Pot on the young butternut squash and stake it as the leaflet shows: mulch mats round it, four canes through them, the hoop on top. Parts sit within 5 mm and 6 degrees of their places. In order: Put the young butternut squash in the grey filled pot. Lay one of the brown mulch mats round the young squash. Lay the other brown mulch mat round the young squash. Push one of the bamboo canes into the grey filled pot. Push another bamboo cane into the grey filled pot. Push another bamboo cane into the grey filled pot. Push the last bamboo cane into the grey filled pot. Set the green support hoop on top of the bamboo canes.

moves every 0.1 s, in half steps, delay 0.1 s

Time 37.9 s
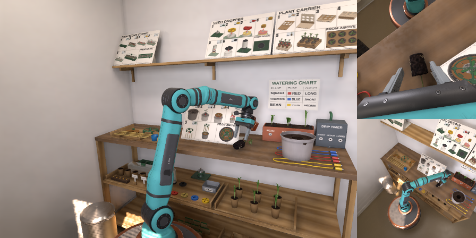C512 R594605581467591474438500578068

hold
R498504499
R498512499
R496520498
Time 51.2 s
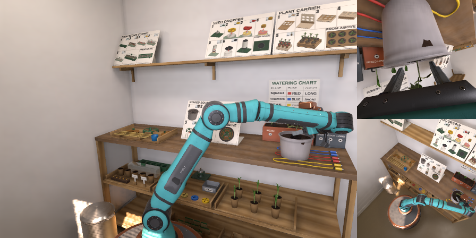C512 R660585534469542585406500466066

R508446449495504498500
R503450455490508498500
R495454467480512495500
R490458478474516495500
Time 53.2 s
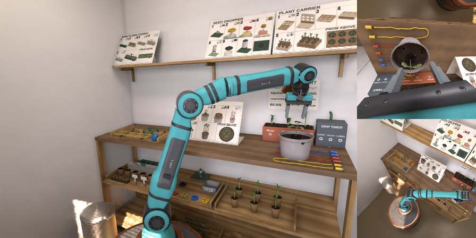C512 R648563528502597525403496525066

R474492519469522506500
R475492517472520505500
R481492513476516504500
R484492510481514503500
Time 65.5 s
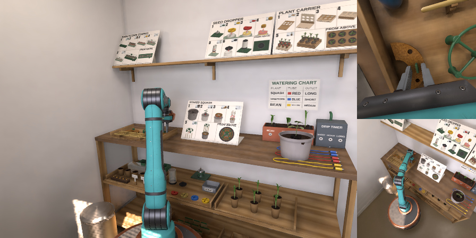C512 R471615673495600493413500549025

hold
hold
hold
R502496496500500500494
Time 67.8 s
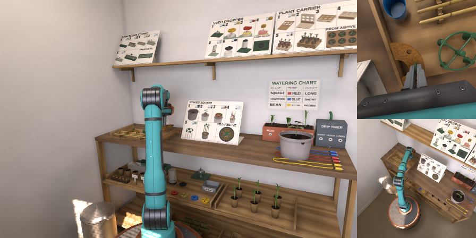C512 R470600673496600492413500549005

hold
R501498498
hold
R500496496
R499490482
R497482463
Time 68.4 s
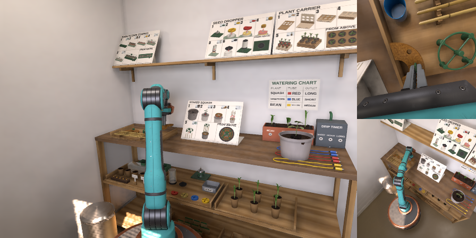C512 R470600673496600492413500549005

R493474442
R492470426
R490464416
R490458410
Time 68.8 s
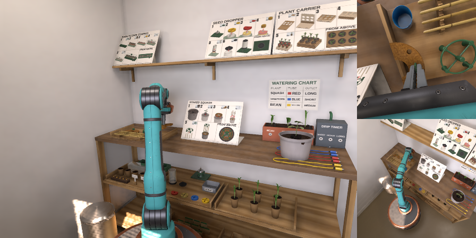C512 R469596665496600492413500549005

R495454405
R503456402
R516462406
R531470413500502500500
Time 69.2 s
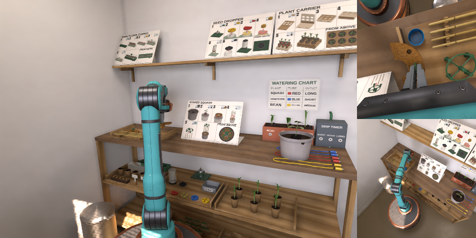C512 R468589649496600493413500549005

R548478423500504500500
R564486430
R582490436500504500500
R594494442500506500500
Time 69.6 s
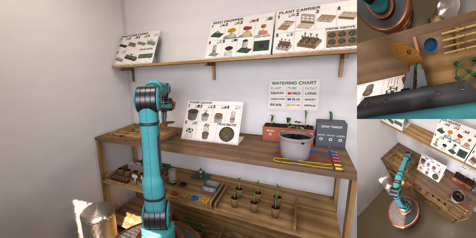C512 R475585635495600493414499551005

R599492442
R597494441499506497500
R595494440499506497500
R594496442499506497500
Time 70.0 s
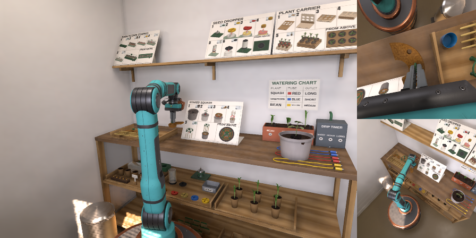C512 R491585625494600493415499553005

R598496443
R601494442501504498500
R601490442501506498500
R599488442501506498500
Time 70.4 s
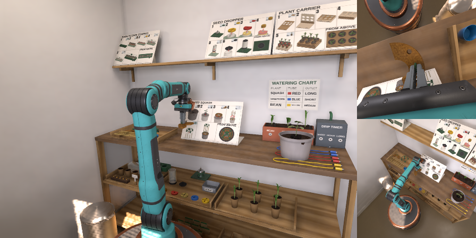C512 R508584615494600493417499556005

R597490441498506499500
R597494441498506499500
R598498439498506499500
R598498439499506497500
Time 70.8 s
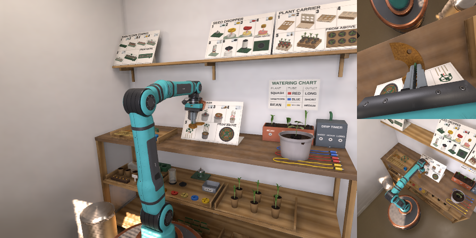C512 R525583605494600493419499559005

R599496442
R599494446499504497500
R600494449498506499500
R601496447
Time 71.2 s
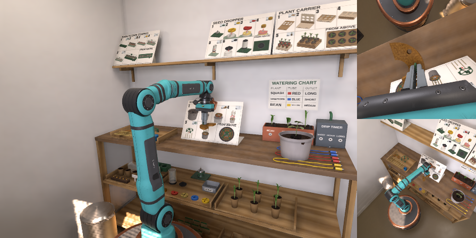C512 R542582595494600494421499562005

R599494446500506500500
R597494445501506498500
R596492447499506497500
R597492445499506497500
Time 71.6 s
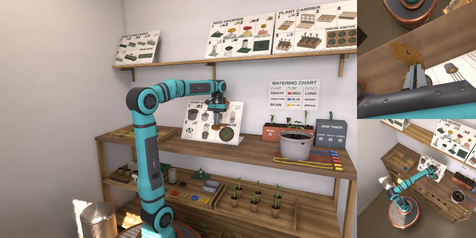C512 R560582586493600494424499565005

R598492443
R598492443498504499500
R598492443498504499500
R599494446498506499500
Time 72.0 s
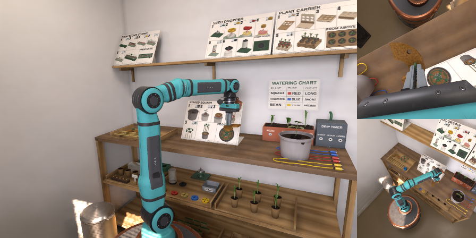C512 R577581576493600494426499567005

R599496451
R600498458499504497500
R602500465
R604502468501502498500
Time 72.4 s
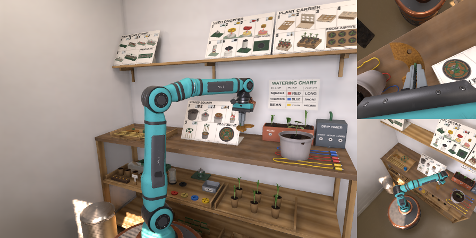C512 R594580567493600494428499569005

R603502472
R602500474
R601500480498500499500
R605500482
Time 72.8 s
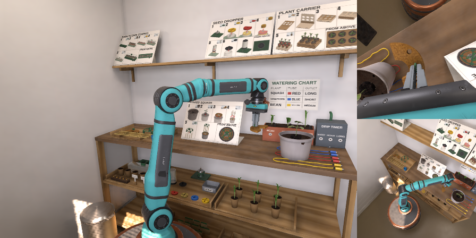C512 R613581562493600495428499570005

R600502484
R592502480
R574504481
R558504483
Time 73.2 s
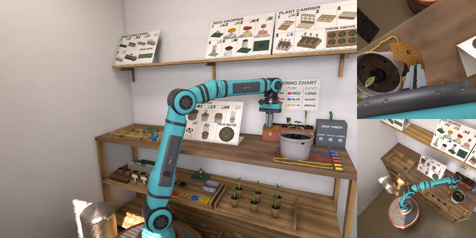C512 R631582559493600494428499570005

R534502489
R513500495
hold
hold
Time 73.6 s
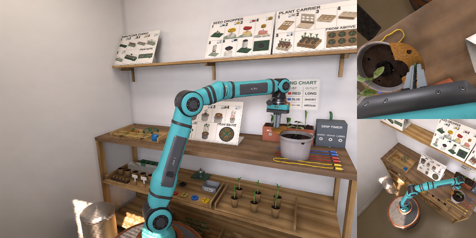C512 R639583557493600494428500570005

hold
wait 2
R496496500
R493496501
hold
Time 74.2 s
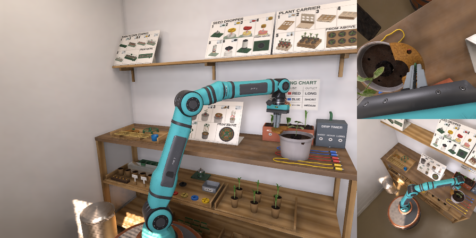C512 R639583557494600494428500570005

R496496500
hold
hold
R501498494
R508498488
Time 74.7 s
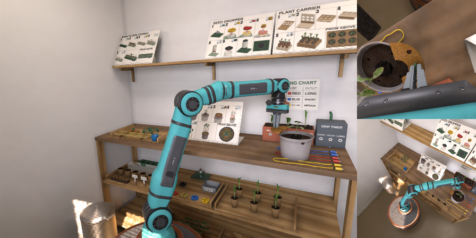C512 R639583557494600494428500570005

R514500480
R518500475
R522500471
R526500468
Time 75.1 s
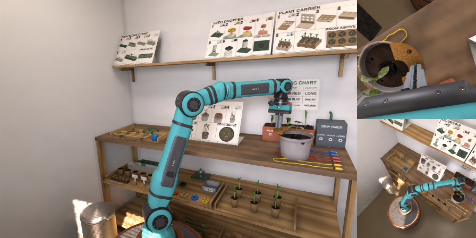C512 R641583554494600494428500570005

R528500467
R529502469
R524504476
R517512481
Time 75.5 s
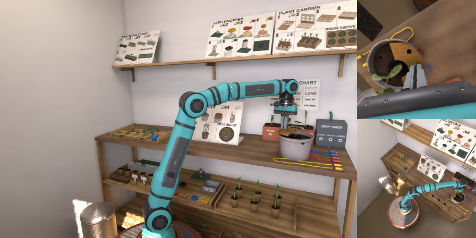C512 R647584549493600494428500570005

R509518491
R502520495
R499512497
hold
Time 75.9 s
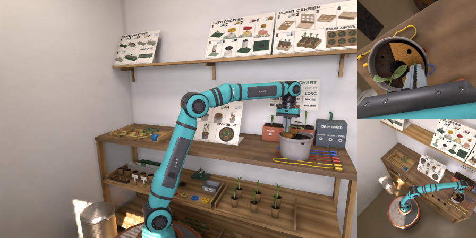C512 R649587547493600494428500570005

hold
R498498499
hold
hold
hold
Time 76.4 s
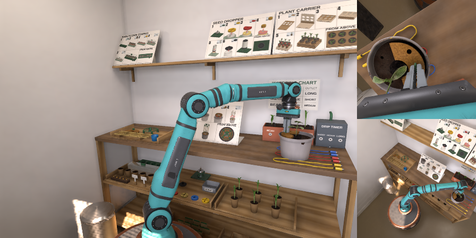C512 R649588547494600494428500570005

R496498498501498498500
R496500500
R494502499
R494504499
R496506500
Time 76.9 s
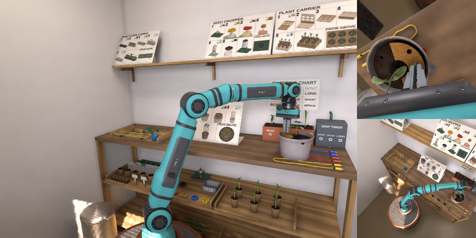C512 R649588547494600494428500569005

R496504500500498500500
hold
hold
hold
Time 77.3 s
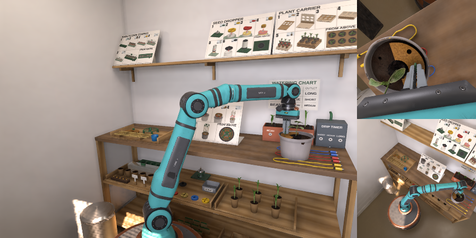C512 R648589547494600494427500569005

R498496499500500500514
R498496499500500500508
hold
hold
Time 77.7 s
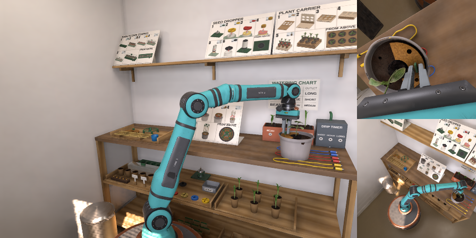C512 R648589547494600494427500569013

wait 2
R496490498
R496484498
R494474499
R493470501
R486468507
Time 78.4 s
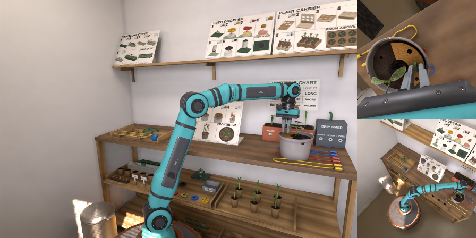C512 R648587547494600494427500569013

R477468512
R470468517
R468468518
R468470518
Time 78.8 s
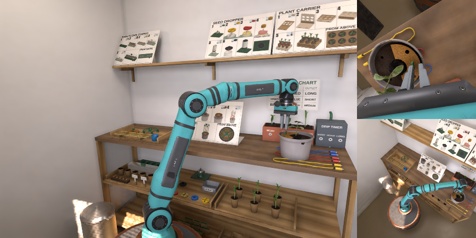C512 R645582549494600494427500569013

R469474515
R475480513
R482484510
R490488507
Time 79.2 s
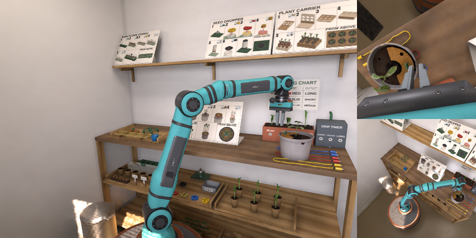C512 R640578552494600494427500569013

hold
R496496500
hold
hold
R480498506500496500500
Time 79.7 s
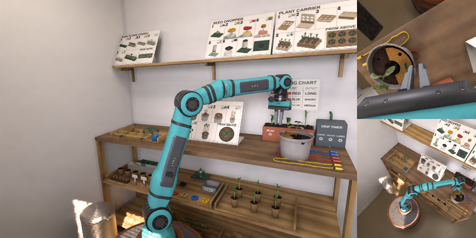C512 R639577553494600494427500569013

R460498515500492500500
R435498528500486500500
R418496535500482500500
R402496541500478500500
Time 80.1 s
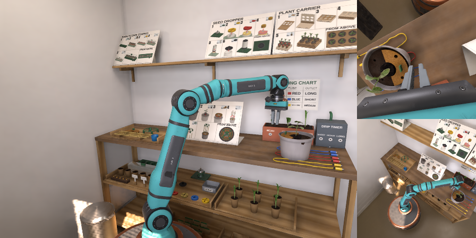C512 R634577555494600493424500565013

R392496545500476500500
R386496547500476500500
R386500549500474500500
R389502551500474500500
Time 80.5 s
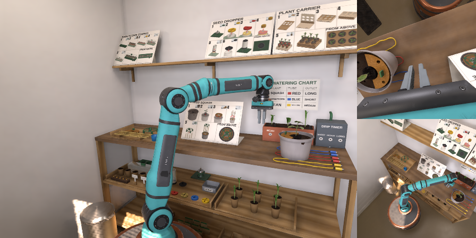C512 R617577563495600492416500554013

R389504551500474500500
R389504551502474501500
R387504550502474501500
R388502553502474501500
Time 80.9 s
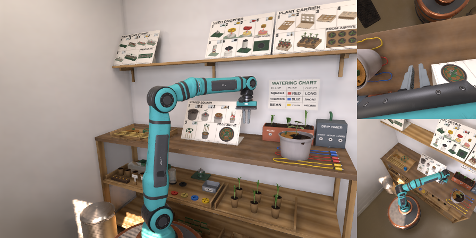C512 R598578572497600491408501540013

R388502553500476500500
R387502556500476500500
R385502555500476500500
R384500557502474501500
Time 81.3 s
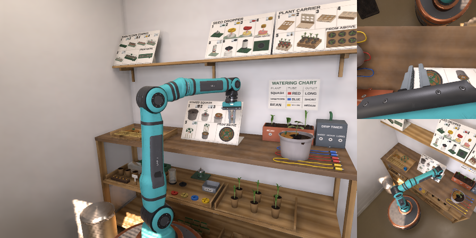C512 R578579581499600490403501526013

R385498555501474503500
R388496554501474503500
R389496551499474502500
R388494553500474500500
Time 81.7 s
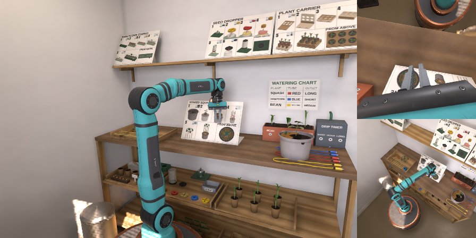C512 R559580591500600490400501510013

R386494554502474501500
R384494553502474501500
R385498551501474503500
R383500550499474502500
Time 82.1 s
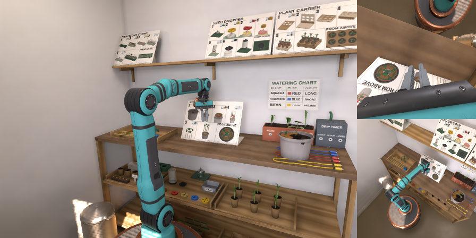C512 R539579600502599490400502494013

R385502551501476503505
R384500553501476503500
R387498552501474503500
R387498552500474500500
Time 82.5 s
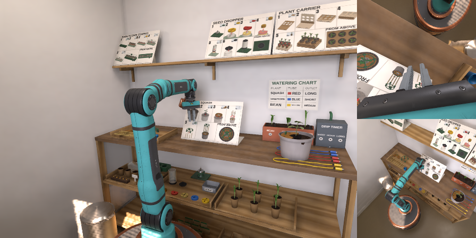C512 R519580609503599490402501478018

R388502553500474500500
R389500555501476503500
R390498558501474503506
R392500559501474503500
